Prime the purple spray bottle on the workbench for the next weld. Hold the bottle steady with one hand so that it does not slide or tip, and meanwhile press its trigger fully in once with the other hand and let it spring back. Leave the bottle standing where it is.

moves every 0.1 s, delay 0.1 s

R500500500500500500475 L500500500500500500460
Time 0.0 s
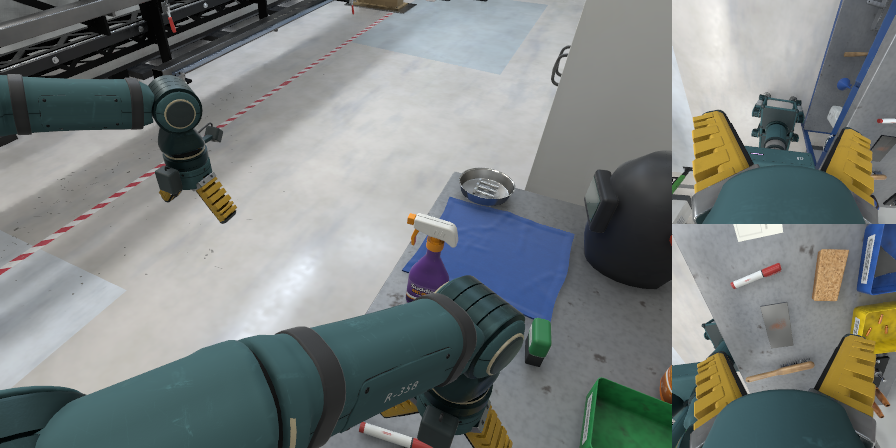C540 R527634311500600500588500452087e461561266 L438628408500600500588500452087e367568363

R502501504502499500500 L503501501501501499460
R505502510505498500500 L508503502503502497460
R508505517510496500500 L516506504505504494500
R511507523514494499500 L524508506507506491500
R513508527516492499500 L528510507508507489460
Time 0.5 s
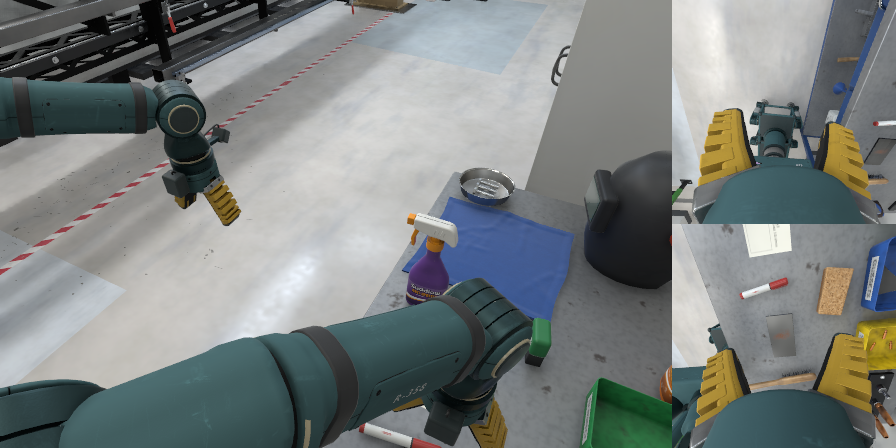C540 R530636317500599510590504457069e463562268 L442630409506600505586498449060e368568363

R514509530517492499500 L530511507508508489460
R515510531518492499500 L531511507509508488460
R516509530519492499500 L530510505509508488460
R516509531519492499500 L530511504509508488500
R515509531519492499500 L530511504509508488500
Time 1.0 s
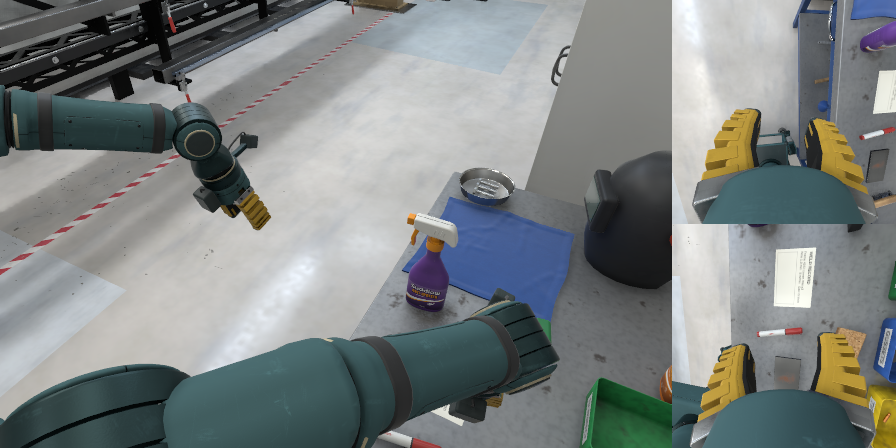C540 R538640333498591541595514474063e471566272 L459635413528594518576490436048e372571364

R514510532518492499500 L530510505509508488500
R513510532518492499500 L530509505509508488461
R512510534519491499500 L530509505509508488500
R512509534519492499500 L530509504509507488500
R512509536519492499500 L531508504509508488500
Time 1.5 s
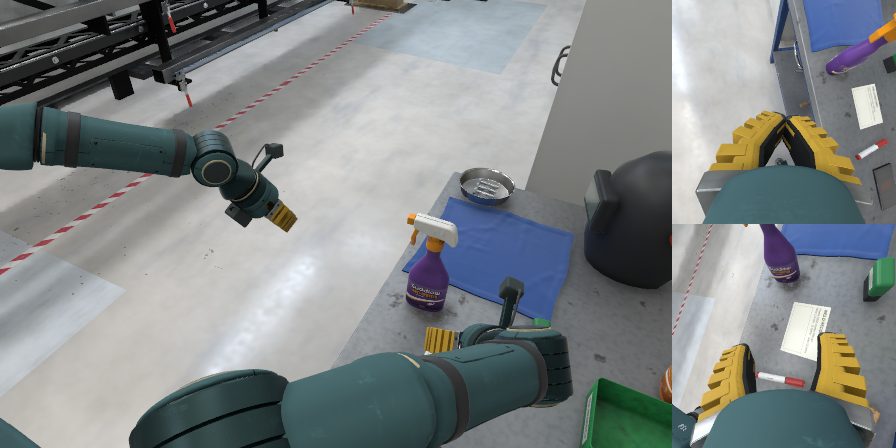C540 R544645348491575565598519492063e483574277 L473640415548584526565487425000e377575367

R510508535518492499500 L530508505509508488500
R509507535518492500500 L530509506509508488500
R508506535519491500500 L531510506510508488500
R508507533519492499500 L531510505509507488500
R507508533519492499500 L532511504509508488500
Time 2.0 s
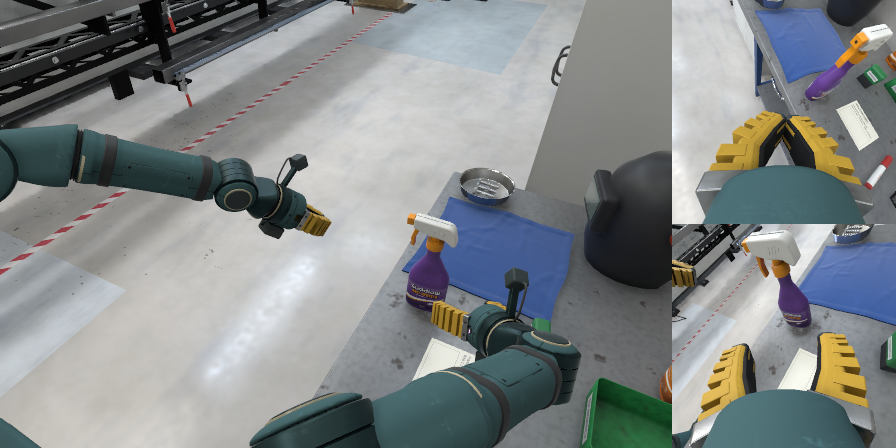C540 R550650369478547585597516516063e497590283 L491645418570565531549489413000e385582370

R505507534519492499500 L532510504509508488500
R503506535518492500500 L531509503509508488500
R500505534518492500500 L531507501509508488500
R498505535518492499500 L531506501509508488500
R497505531516493499500 L527506502508507490500
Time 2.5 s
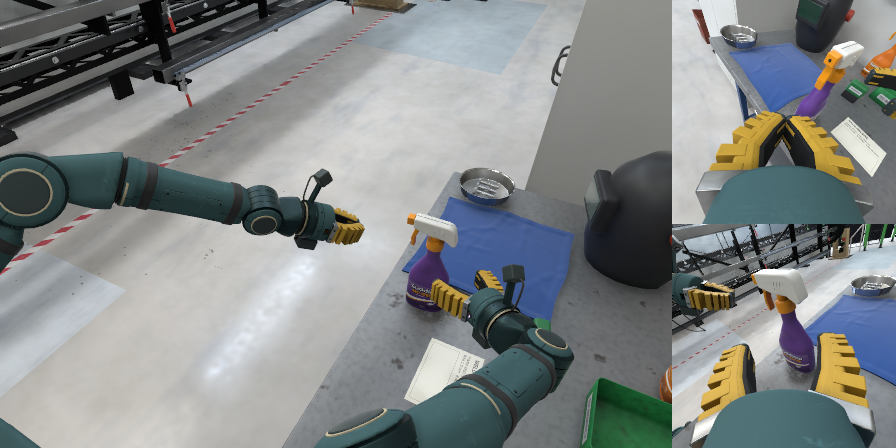C540 R552653387465517592594507535063e507613291 L508650420586543528534495406000e393594376

R496504523513495500500 L522505501506505492500
R496501514509497500500 L515502500504503494500
R498500508505498500500 L508500499503502496500
R499500504
L500500501
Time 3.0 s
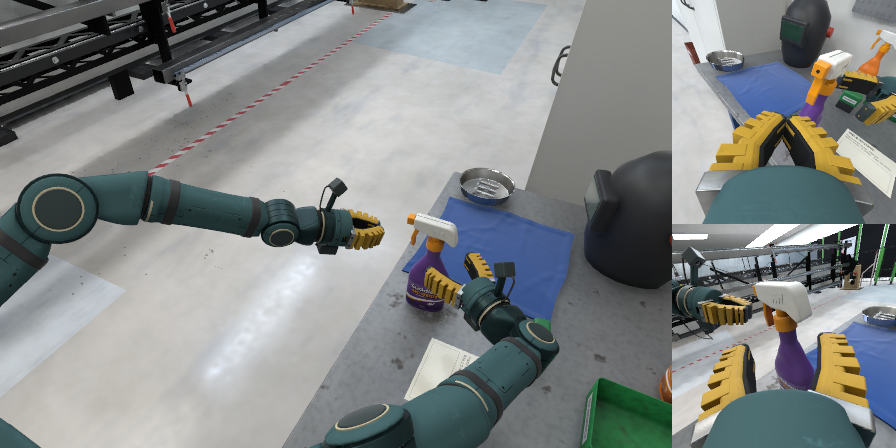C540 R550655397458502591591500542063e509628301 L517651420592531525526500404000e398606380

hold
hold
R500500502 L501501500
R497500509 L504502500
R493500518 L508502499
R490499525 L513503500
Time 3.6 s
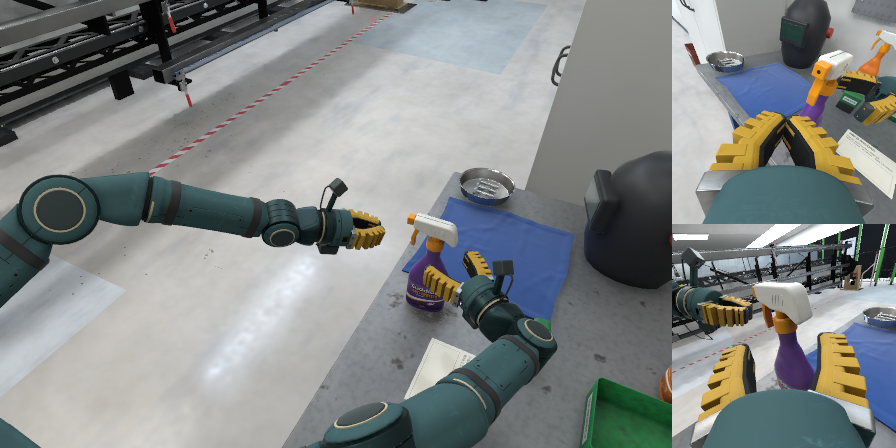C540 R550655398458502591591500542063e509629302 L518651420592531525527500404000e399607380

R490499526500500500460 L516502500
R491499522500499500460 L516503500
R494501514500500500460 L515502500
R497500506 L511501499
L508500499
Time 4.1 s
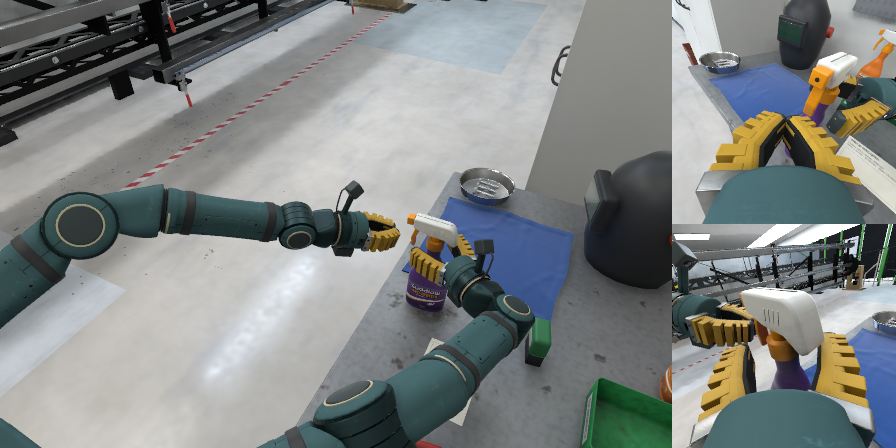C540 R545654410457502590590500543063e506632310 L525653420592531525526500404000e404615380

R500499500500500500460
R500500500500500500467
hold
hold
hold
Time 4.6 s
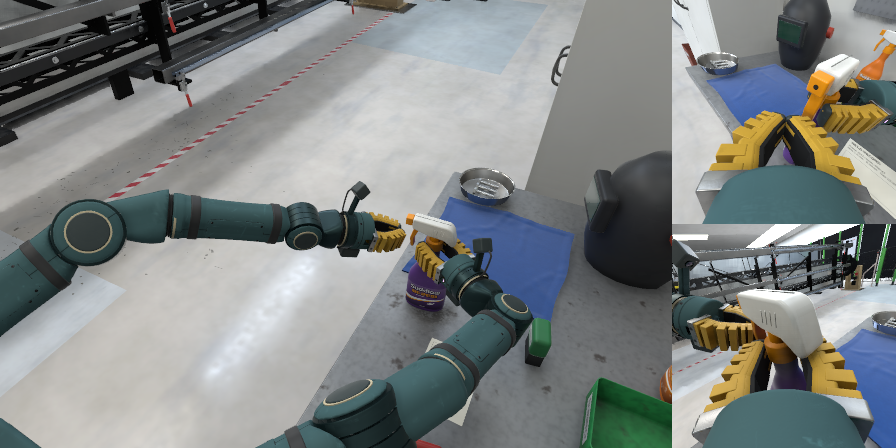C540 R545654410458502591591500542030e506631310 L527653420592531525526500404000e405618380

hold
R501502501 L503500497
L506500494
R501503501 L507500494
L506501496
R500503502 L507501496
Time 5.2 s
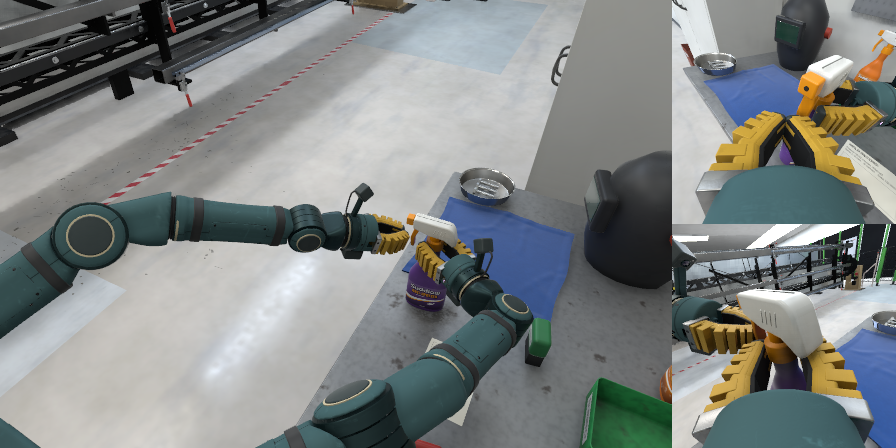C540 R545654410458501591591501542030e506632311 L529653418592531525527500404000e407618378

L509501495
R498503502 L511500494
L511500494500500500500
L511499494
R496504502 L509499495
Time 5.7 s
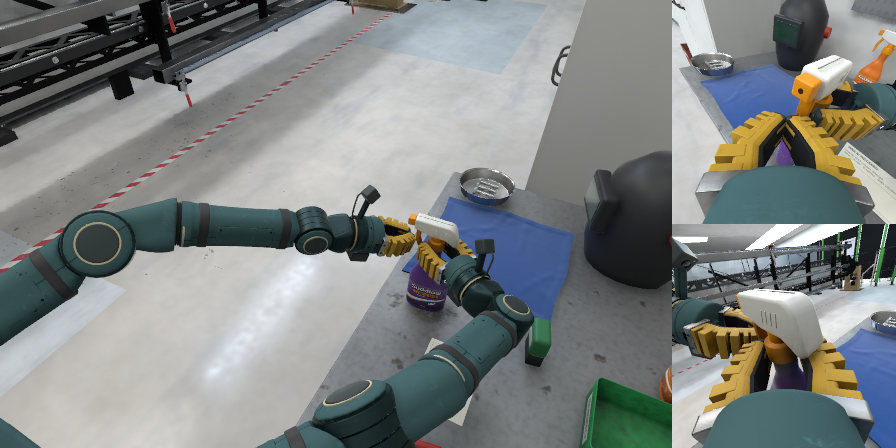C540 R546654410458501591591501542030e506632311 L532653417592531526527500404000e410621377

L507500496
L506500496
hold
hold
R495504503 L501499498
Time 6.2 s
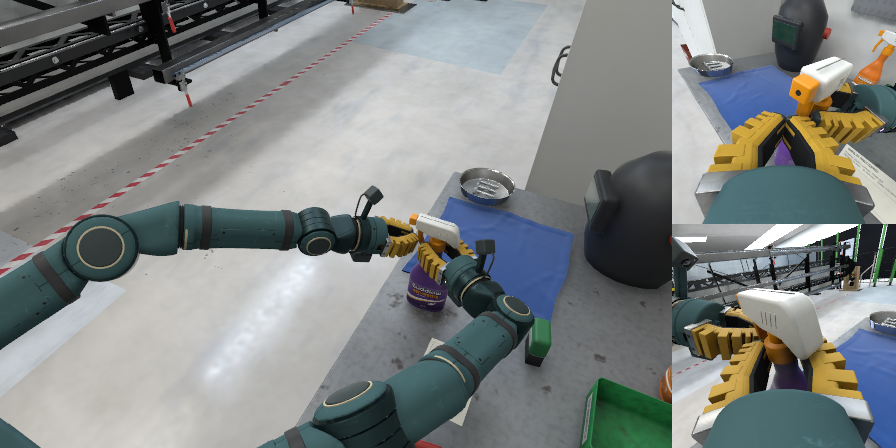C540 R546654410459501591591500541030e506632310 L533653417592530526527501404000e411622376

R496504503 L495499501
R497504503 L489500504
R498504502 L486500505
R499503502 L483500504
R500502501500499500540 L479499504500500500540
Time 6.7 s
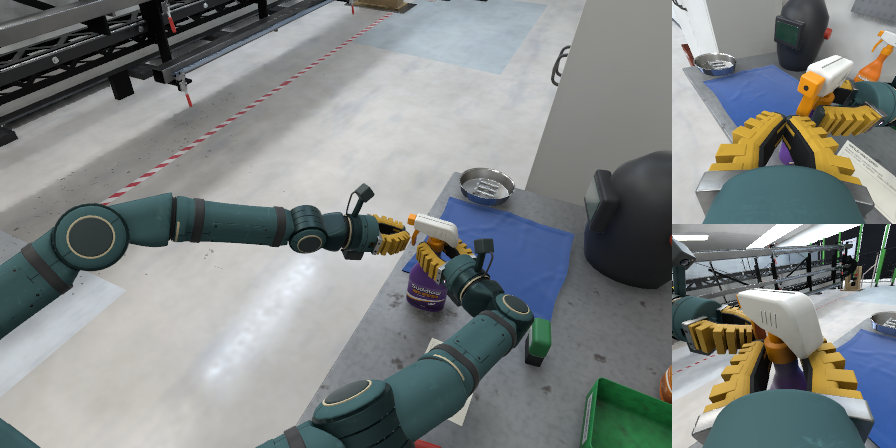C540 R545654410458501591591499542030e506632311 L529653418592530525527500404000e407617378

R499502500500499500540 L476495501500500500540
R499502500500500500540 L474494499500500501540
R500502500500500500540 L472493497500500501540e483468495
R500501500500500500539 L470493497500500500537
L473493497
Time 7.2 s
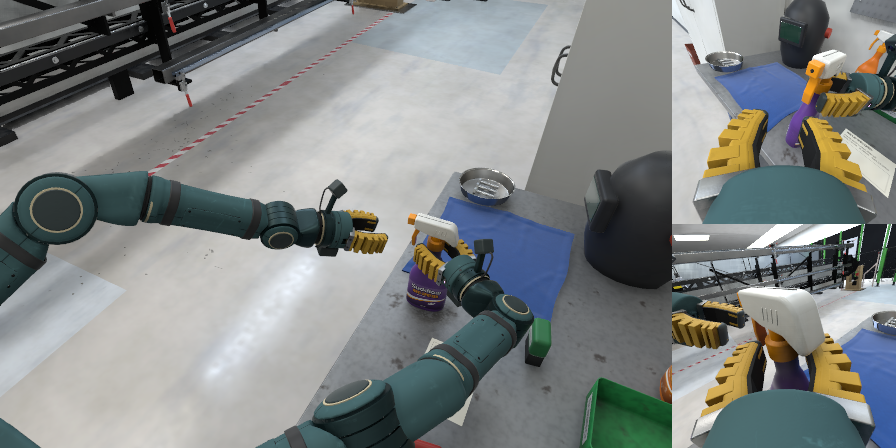C540 R546655410457501590590500543054e506633311 L515651418592531526527501404041e398602378

R501499498 L477494497
R505499491 L481495498
R510500482 L484496499
R514501473 L489497499
R515502468 L494498499
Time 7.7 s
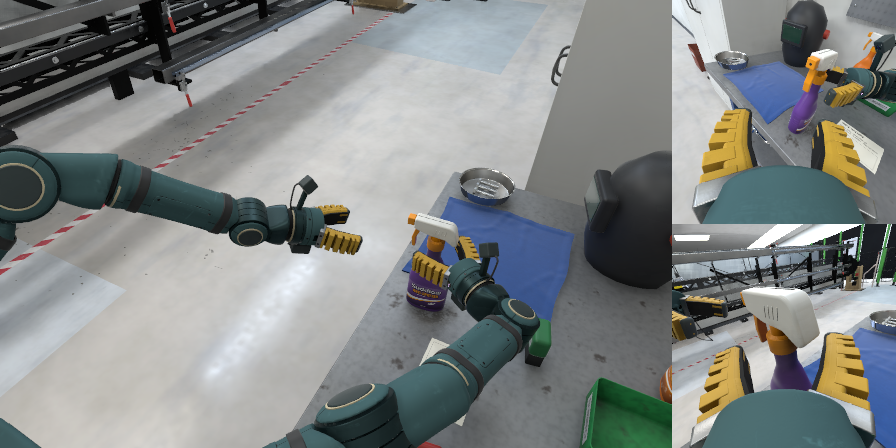C540 R548655406457501590590500543071e507632309 L503647417592530526527500404061e390592376

R515501467
R513501470 L499500500
R508500479
R505499487
R502499495
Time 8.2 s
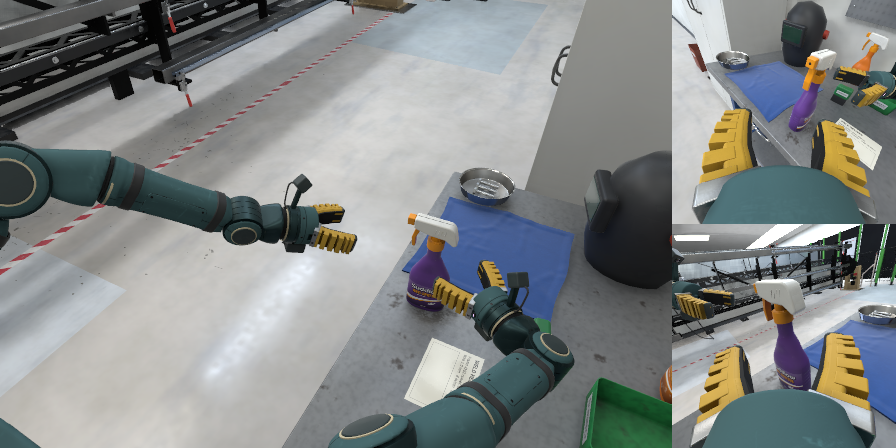C540 R555655391458502591591500542071e510631299 L502647417592530526527500404061e389590376

hold
hold
hold
hold
hold
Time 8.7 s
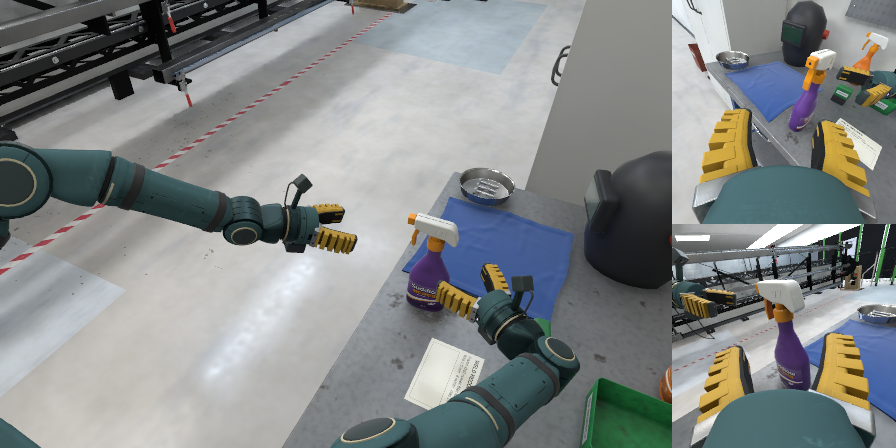C540 R555655389457501590590500543071e510630298 L502647417592530526527500404061e389591376

hold
hold
hold
hold
hold
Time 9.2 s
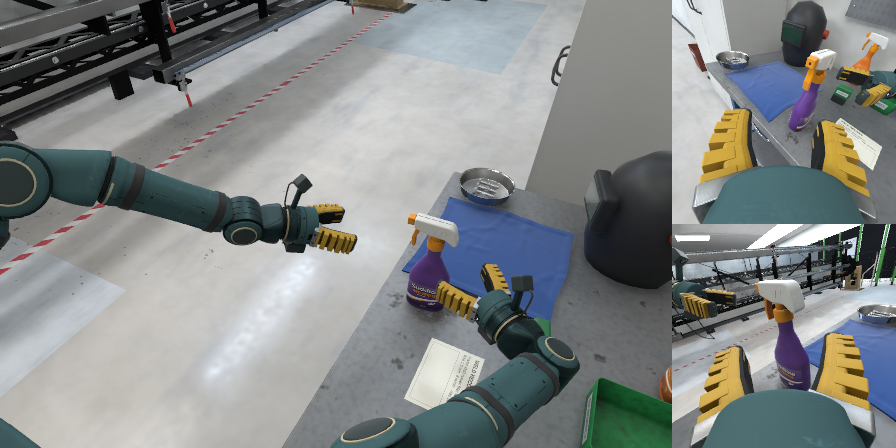C540 R555655390457501590590500543071e510630298 L502647417592530526527500404061e389591376

done
